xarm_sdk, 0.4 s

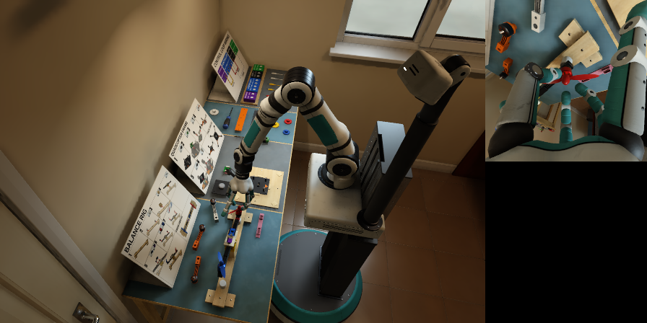R 439 77 131, 1 34 -94, -99 14 4, 34, tips 0 -25 146, 109 -35 133, 14 20 146, -15 20 146, -110 -36 132. Base. Camera 279 887 1378, 12 -64 -76, -98 -19 1
arm.set_servo_cartesian([438.7, 76.7, 131.2, 177.4, 19.5, -98.7])
arm.set_gripper_position(183)
arm.move_thumb(0.0, -25.4, 146.4)
arm.move_index(109.2, -35.3, 132.6)
arm.move_middle(14.5, 19.9, 146.3)
arm.move_ring(-15.0, 20.3, 146.0)
arm.move_little(-110.2, -36.0, 131.5)
base.move(0.0, 0.0, 0.0)

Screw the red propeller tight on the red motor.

arm.set_servo_cartesian([439.1, 77.1, 132.4, 191.7, 16.3, -54.4])
arm.set_gripper_position(165)
arm.move_thumb(0.0, -24.2, 146.0)
arm.move_index(113.1, -36.5, 128.7)
arm.move_middle(14.1, 20.2, 146.3)
arm.move_ring(-14.5, 20.6, 146.1)
arm.move_little(-113.2, -36.2, 129.5)
base.move(0.0, 0.1, 0.0)
